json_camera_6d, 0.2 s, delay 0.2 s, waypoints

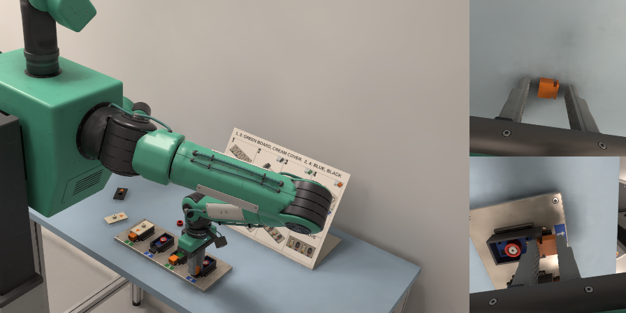R -108 307 1629, -8 87 49, -60 35 -72, 21. L -342 37 2118, -8 86 50, -78 -37 51, 44. Base. Camera 1126, 8 -87 -49
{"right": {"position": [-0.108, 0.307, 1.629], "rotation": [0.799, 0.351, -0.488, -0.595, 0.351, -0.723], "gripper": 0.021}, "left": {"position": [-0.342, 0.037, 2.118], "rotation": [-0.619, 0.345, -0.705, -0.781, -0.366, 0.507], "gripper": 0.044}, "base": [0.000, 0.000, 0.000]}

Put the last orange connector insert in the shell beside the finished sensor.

{"right": {"position": [-0.108, 0.314, 1.633], "rotation": [0.800, 0.351, -0.488, -0.595, 0.352, -0.723], "gripper": 0.000}, "left": {"position": [-0.342, 0.038, 2.120], "rotation": [-0.619, 0.346, -0.705, -0.781, -0.365, 0.507], "gripper": 0.044}, "base": [0.000, 0.000, 0.000]}
